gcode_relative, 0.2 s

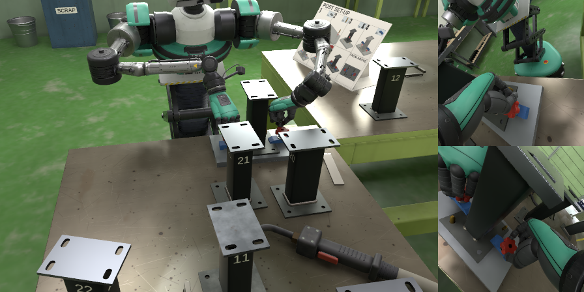R 568 38 65, 0 0 -100, 96 27 0, 16, tips 10 25 124, 17 67 126, 6 45 63, -10 43 56, -22 42 51. L 556 214 65, -3 -1 -100, 76 64 -3, 0, tips 27 -53 117, 17 -50 123, 7 -45 62, -10 -43 56, -22 -41 51. Base. Camera 1596 -212 722, -82 17 -55, 21 98 0

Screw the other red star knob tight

T1 G91 G1 X0.0 Y0.0 Z0.0 A0.0 B0.0 C0.0 S0.6
T2 M100 (thumb) 0.5 4.7 3.3
T2 M100 (index) -0.8 -4.4 3.9
T2 M100 (middle) 0.0 0.0 0.9
T2 M100 (ring) 0.0 0.0 1.0
T2 M100 (little) 0.0 0.0 1.0
